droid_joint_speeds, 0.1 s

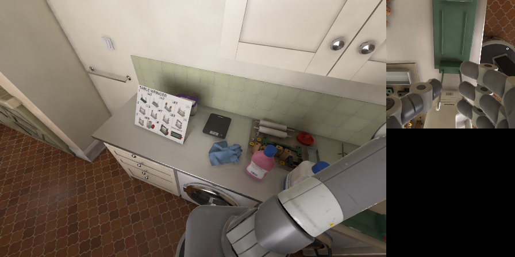R joints 58 47 -36 68 1 98 80, 222 -615 263, 7 16 -99, -92 40 0, 21, tips 0 -24 176, 30 21 178, 0 21 178, -30 21 178. Torso joints 905. Base. Head 2 49. Camera 17 160 861, 65 3 -76, 4 -100 0

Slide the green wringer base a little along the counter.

[-0.16, -0.05, 0.04, 0.07, -0.02, -0.05, 0.00, 0.86, 0.000, 0.000, 0.000, 0.000, 0.000, 0.000, 0.000, 0.000, 0.000, 0.000, 0.000, 0.000, 0.000, 0.000, 0.000, -0.14, 0.00, 0.00]
